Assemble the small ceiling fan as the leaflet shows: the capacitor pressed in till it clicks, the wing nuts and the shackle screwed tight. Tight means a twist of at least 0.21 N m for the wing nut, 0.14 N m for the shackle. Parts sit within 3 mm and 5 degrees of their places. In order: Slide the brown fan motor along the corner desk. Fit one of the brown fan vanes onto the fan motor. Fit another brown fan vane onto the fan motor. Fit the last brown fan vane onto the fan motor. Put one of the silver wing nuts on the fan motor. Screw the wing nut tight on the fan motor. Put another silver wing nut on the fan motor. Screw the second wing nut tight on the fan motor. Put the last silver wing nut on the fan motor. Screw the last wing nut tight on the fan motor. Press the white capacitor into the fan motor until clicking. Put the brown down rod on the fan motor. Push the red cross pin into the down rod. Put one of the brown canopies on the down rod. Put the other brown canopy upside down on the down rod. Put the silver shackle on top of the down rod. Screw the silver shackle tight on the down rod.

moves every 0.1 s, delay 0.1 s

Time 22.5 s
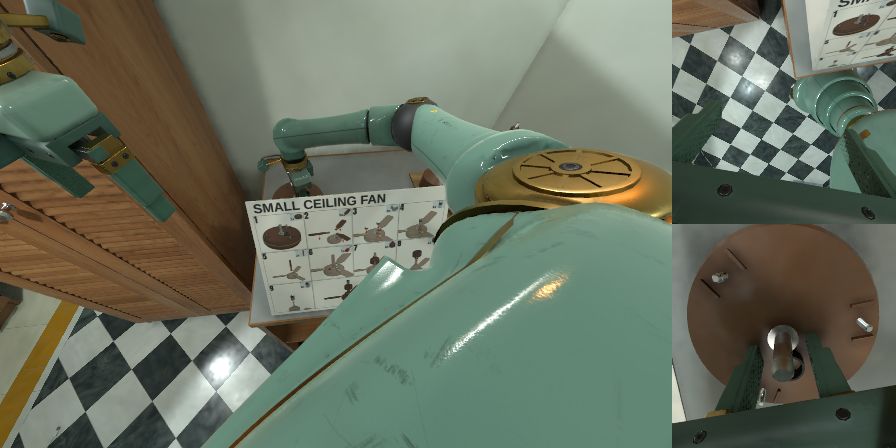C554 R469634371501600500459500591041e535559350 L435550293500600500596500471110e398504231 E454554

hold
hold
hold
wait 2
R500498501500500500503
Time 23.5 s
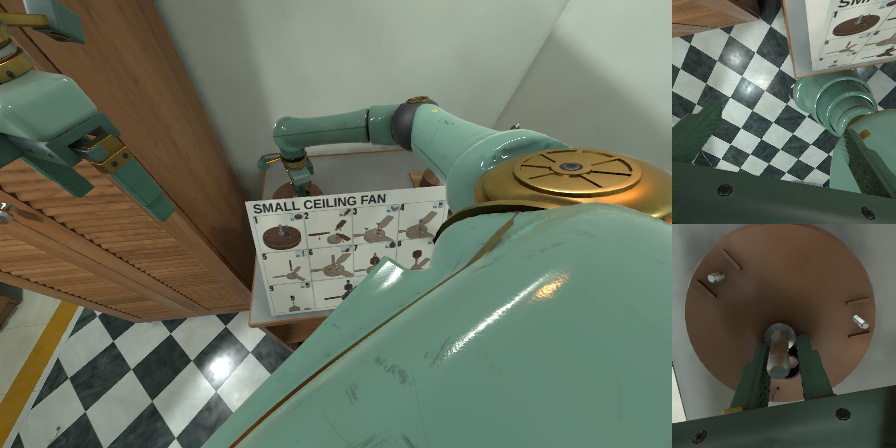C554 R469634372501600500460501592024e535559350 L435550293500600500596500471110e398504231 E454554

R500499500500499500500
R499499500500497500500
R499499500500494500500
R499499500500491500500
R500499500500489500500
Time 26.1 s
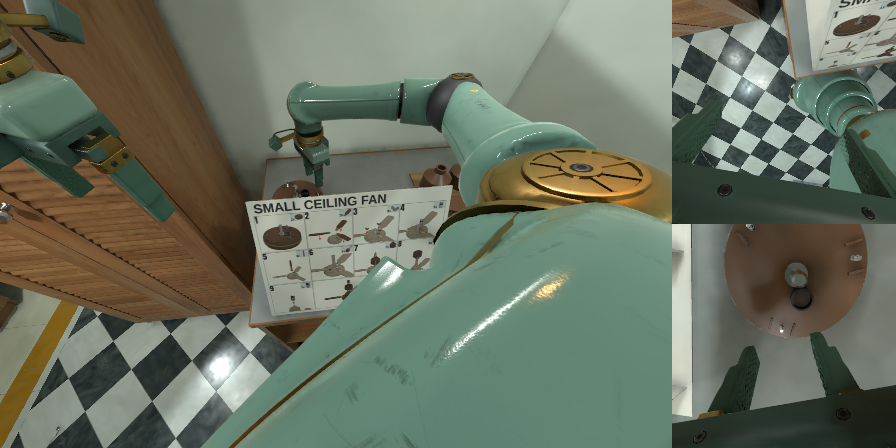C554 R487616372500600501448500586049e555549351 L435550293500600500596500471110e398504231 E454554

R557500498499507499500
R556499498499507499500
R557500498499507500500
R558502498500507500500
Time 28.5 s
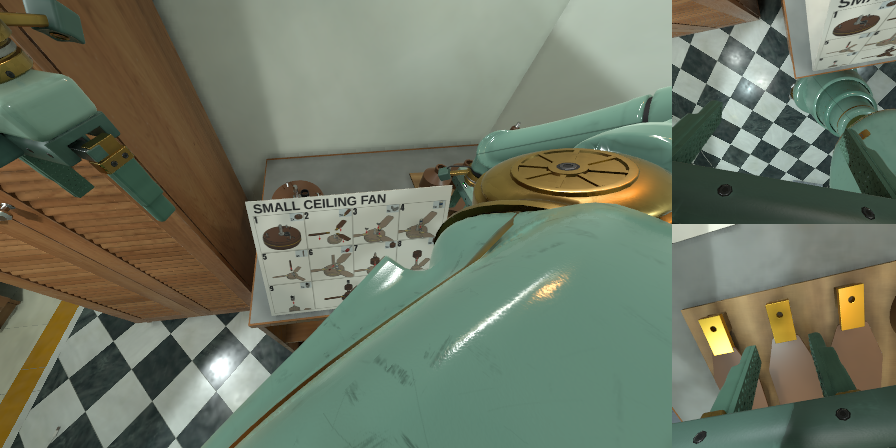C554 R584630352500600499490501600046e610526307 L435550293500600500596500471110e398504231 E454554

R499509500
R498518500e498510508
R499522500
R499521499
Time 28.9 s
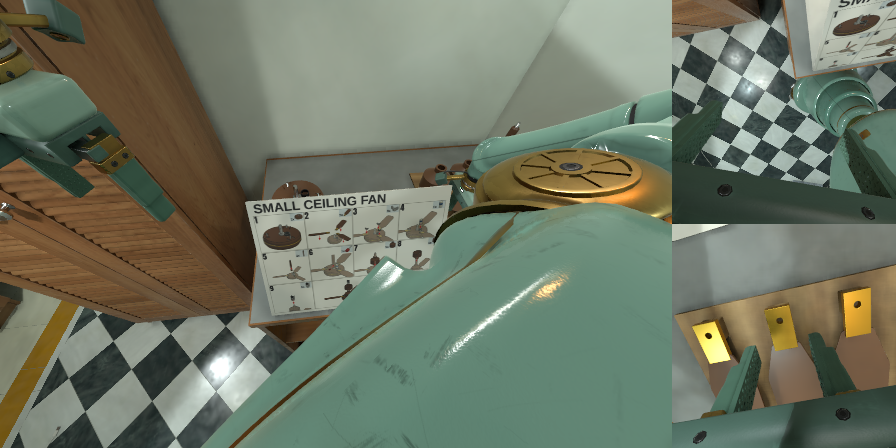C554 R584637352500600499490501600046e609529310 L435550293500600500596500471110e398504231 E454554

R499517499501501500500
R500511500
R500505500500500500500
hold
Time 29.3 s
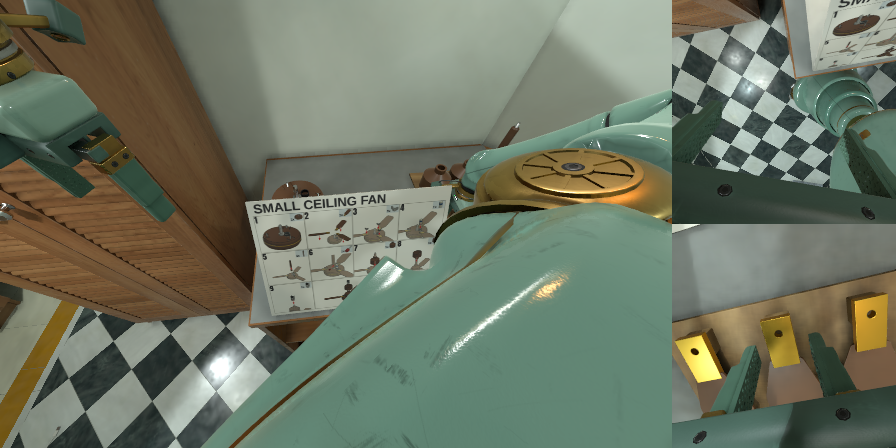C554 R583642352500600500491500600046e607531313 L435550293500600500596500471110e398504231 E454554

R500500500
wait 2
R501500498
R502500497
hold
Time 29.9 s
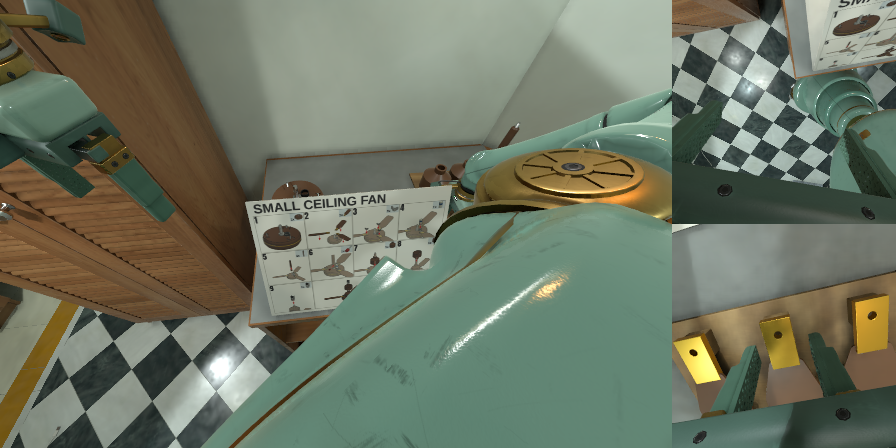C554 R584642352500600499491501600046e607531313 L435550293500600500596500471110e398504231 E454554

hold
R500500500500500500460
R500500500500500500460
R500500500500500500460
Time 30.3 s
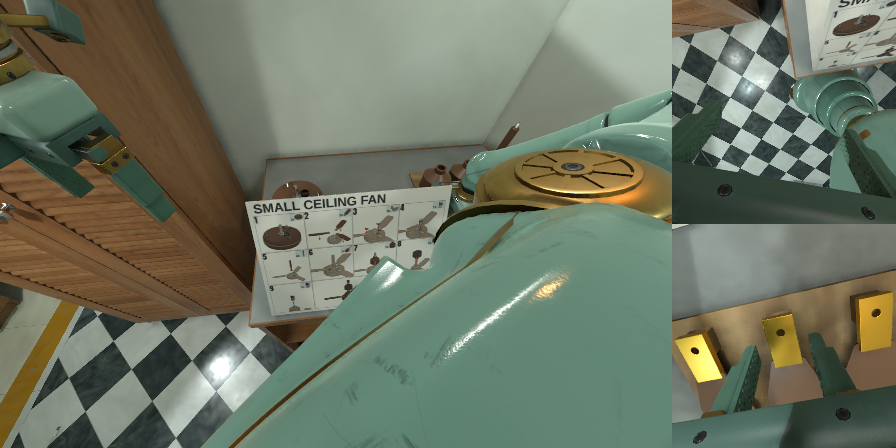C554 R584642352500600499491501600025e607531313 L435550293500600500596500471110e398504231 E454554

R500499499500500500490
R500498500500500500490
R501490501500500500490
R500479503
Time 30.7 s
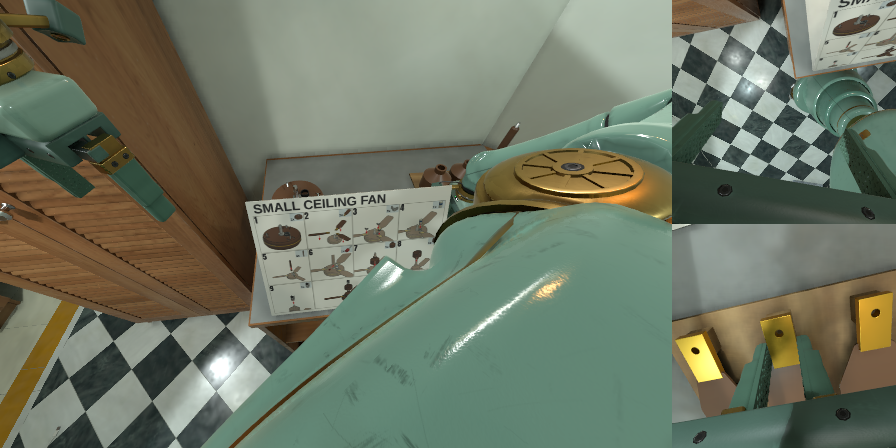C554 R584641352500600499491501600025e608530312 L435550293500600500596500471110e398504231 E454554

R497468509
R494462518e504493490
R490460525500500500500
R485462529
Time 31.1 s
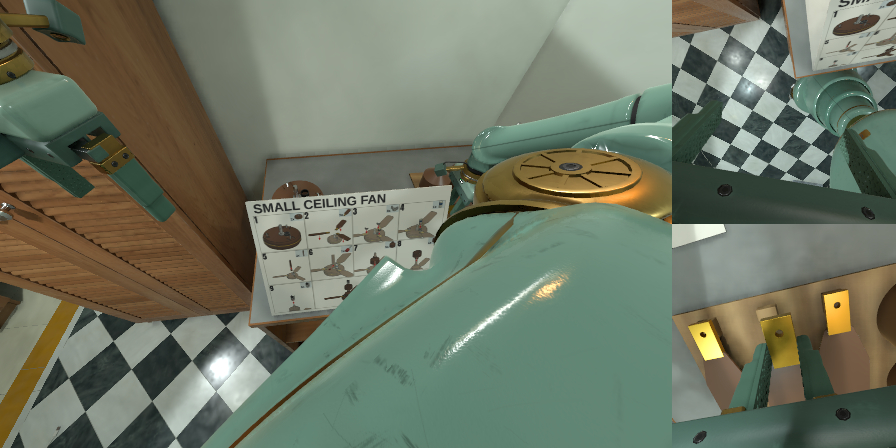C554 R582625359500600500491500600025e609527309 L435550293500600500596500471110e398504231 E454554

R476470529
R466479528
R458487524
R453492519
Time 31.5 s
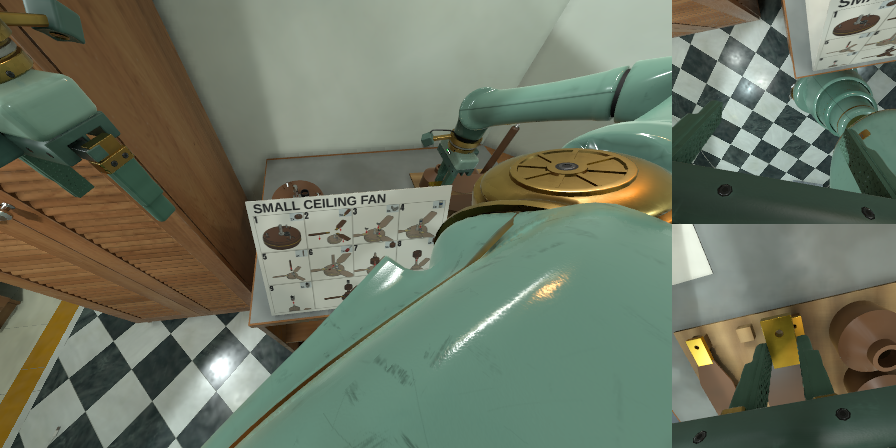C554 R568616370500600499491501600025e605528317 L435550293500600500596500471110e398504231 E454554

R449495512
R447498505
R446501501
R446502500
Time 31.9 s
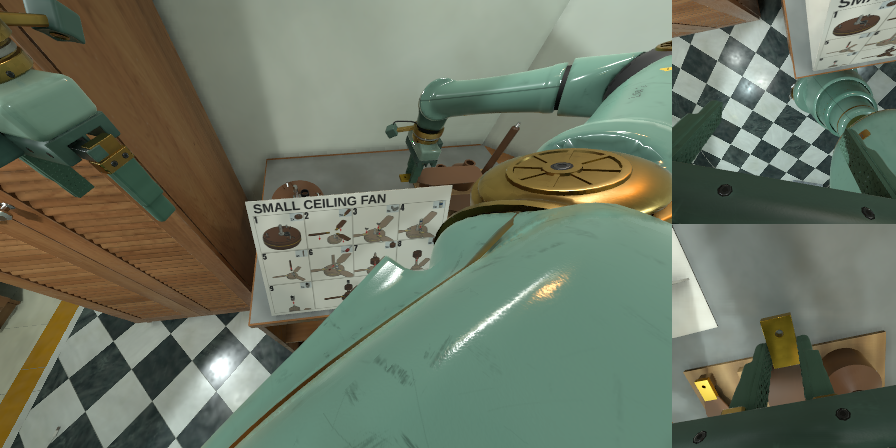C554 R546615374500600500491501600025e596533329 L435550293500600500596500471110e398504231 E454554

R446502500
R445501501
R445501500
R445501498e464515523
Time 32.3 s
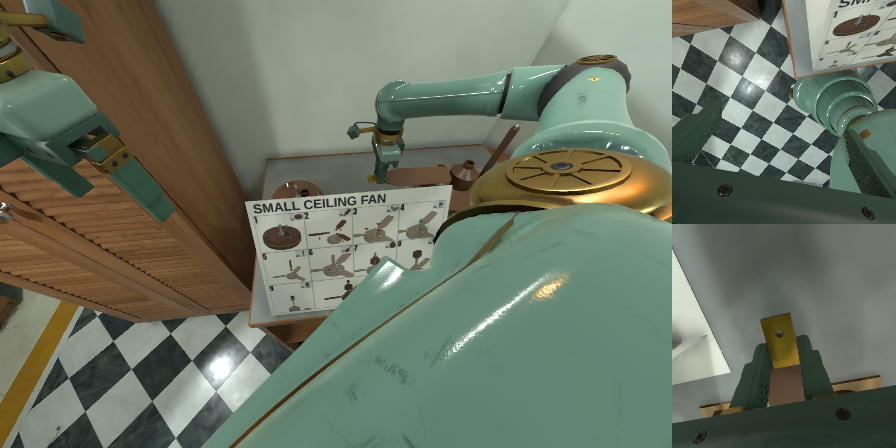C554 R522616374500600499491501600025e583541340 L435550293500600500596500471110e398504231 E454554

R446499497e462513521
R447498496e460512519
R448500496e458510517
R451504499
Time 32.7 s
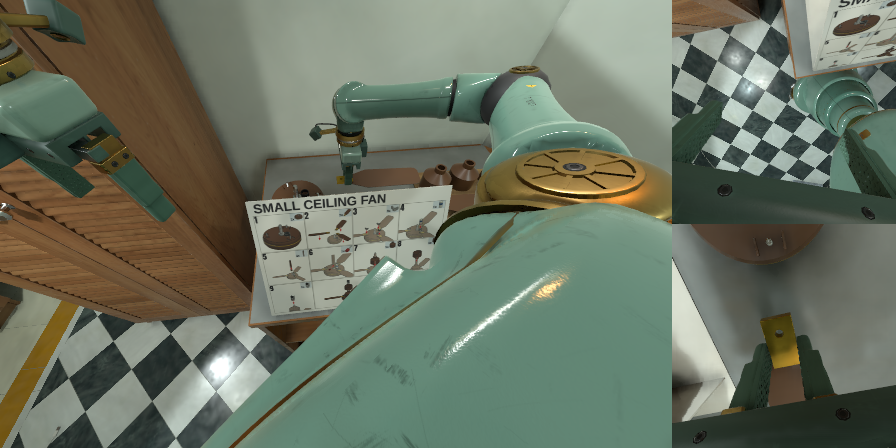C554 R500616372500600499491501600025e566547348 L435550293500600500596500471110e399504231 E454554

R461511500
R473519499
R486522498
R495520498
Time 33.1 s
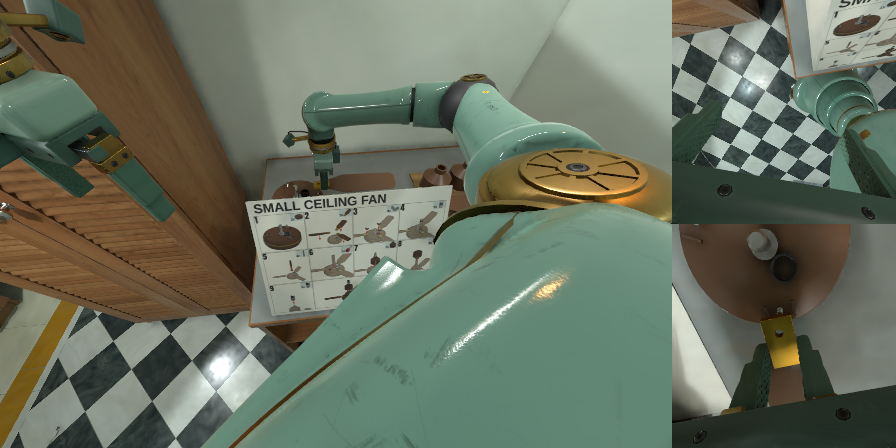C554 R487623372500600499491501600025e554551351 L435550293500600500596500471110e399504231 E454554

R500512498
hold
hold
hold
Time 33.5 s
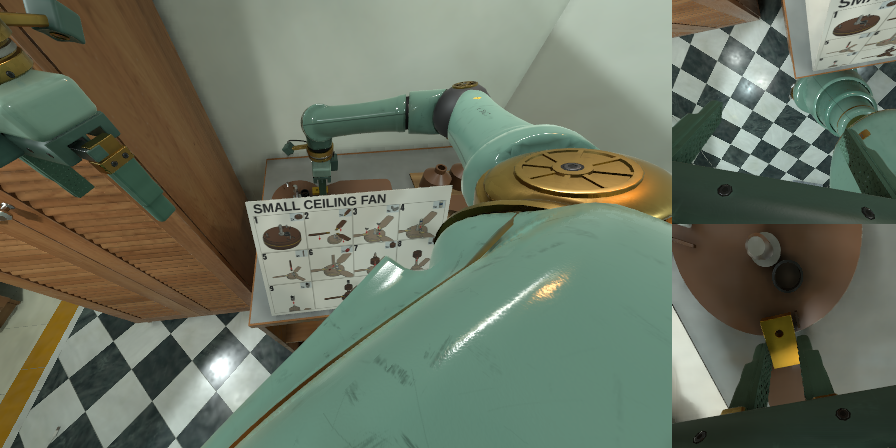C554 R487626372500600500491500600025e553553351 L435550293500600500596500471110e399504231 E454554

R500500500
R501502501
R501503501
R501503501
R501504500
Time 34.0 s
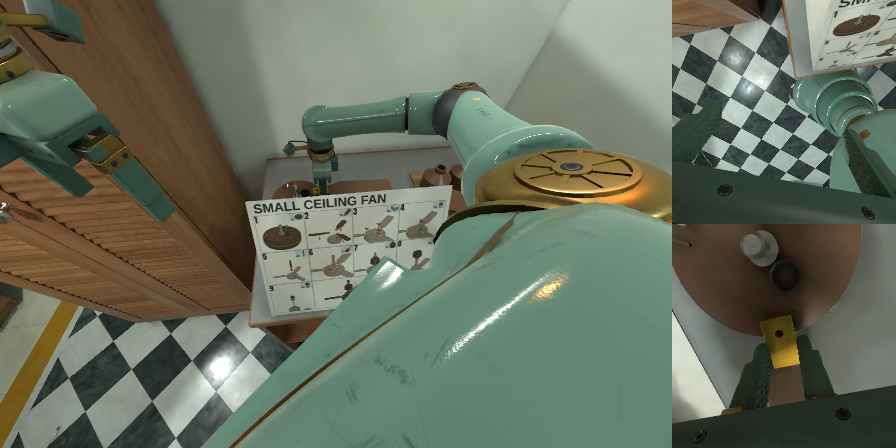C554 R487628372500600500491500600025e553553350 L435550293500600500596500471110e398504231 E454554

R501505500
R501505500
R501504500
R501505500
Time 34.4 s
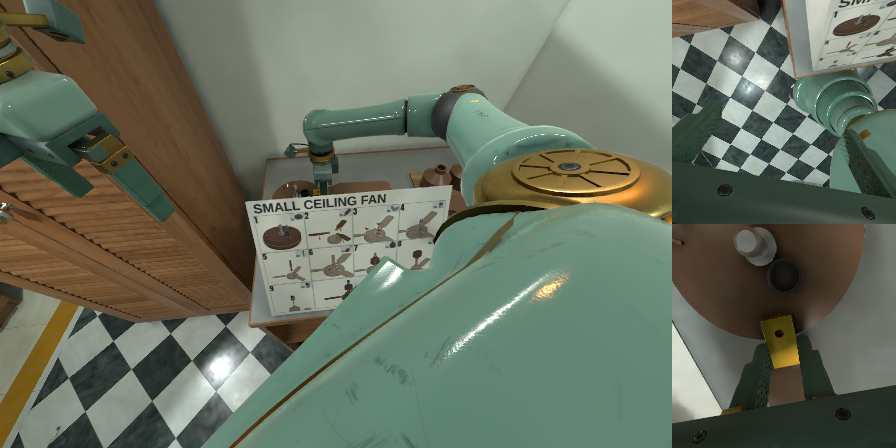C554 R487630372500600500491500600025e553554350 L435550293500600500596500471110e399504231 E454554

R501505500
R500505500
R500504500
R500503501
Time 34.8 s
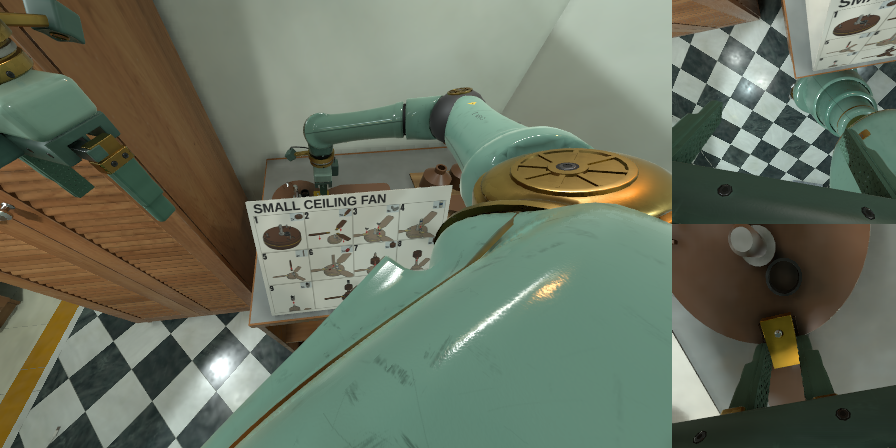C554 R487632373500600499491501600025e552555350 L435550293500600500596500471110e398504231 E454554

hold
R500500501501501500500
hold
hold
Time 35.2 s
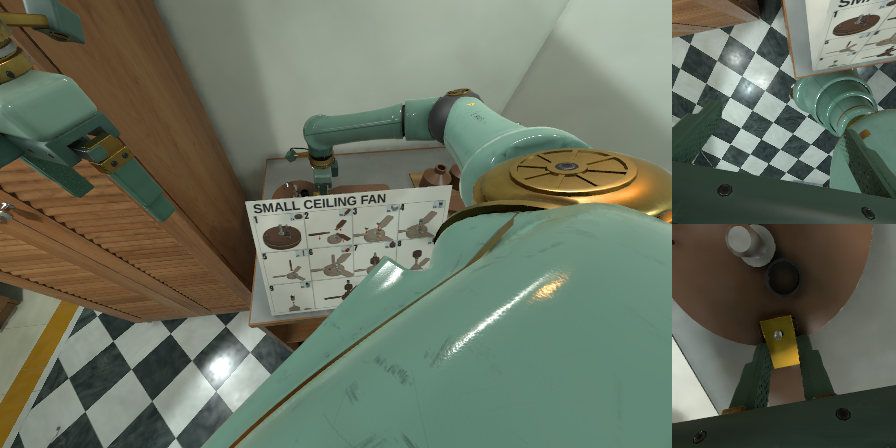C554 R487633373500600500491500600025e552556350 L435550293500600500596500471110e398504231 E454554

R500500500500500500500
hold
hold
hold
R500500500500500500515
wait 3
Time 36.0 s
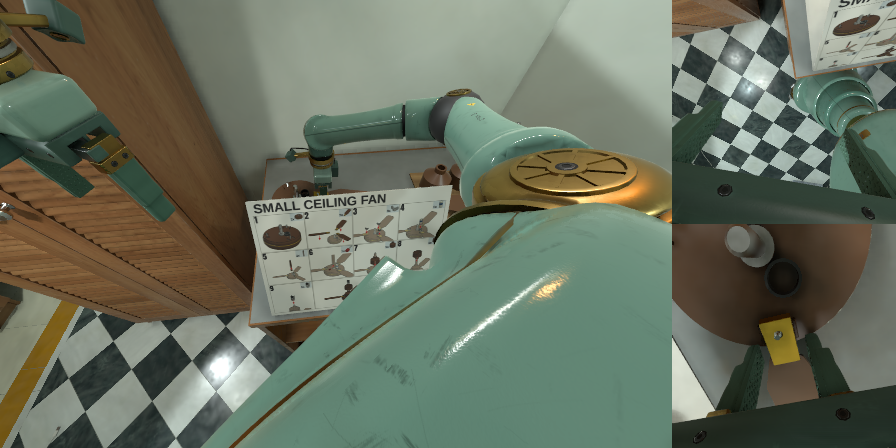C554 R487633373500600500491500600040e552556350 L435550293500600500596500471110e399504231 E454554

R500494499
R500482499
R501471500500500500506
R501463501500501500500
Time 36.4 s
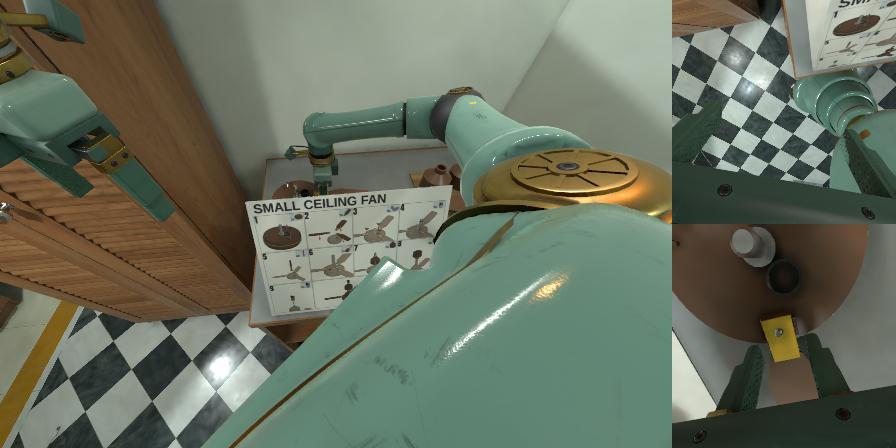C554 R487628372500600500491500600041e554553350 L435550293500600500596500471110e399504231 E454554

R506465501500506500500
R516478501500514499500
R526491500500522499500
R531498498500527500500
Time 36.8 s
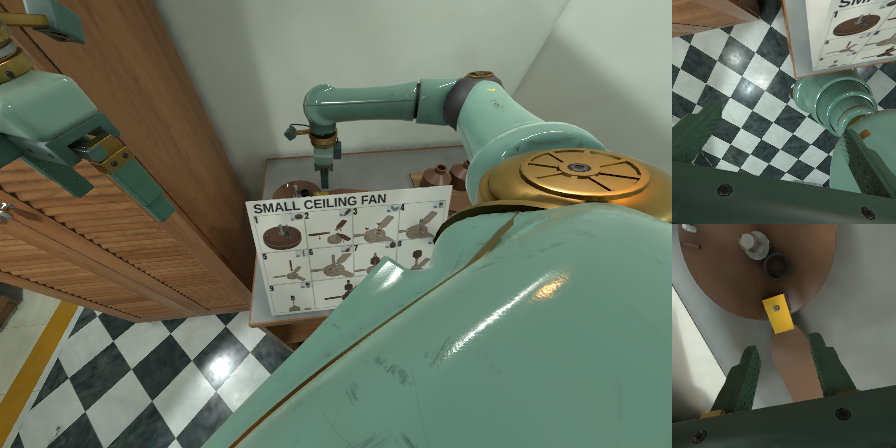C554 R491616373500600500506500600046e560548350 L435550293500600500596500471110e399504231 E454554

R533500497499530500500
R532499498499530500500
R531498499500530500500
R531499500500530500500
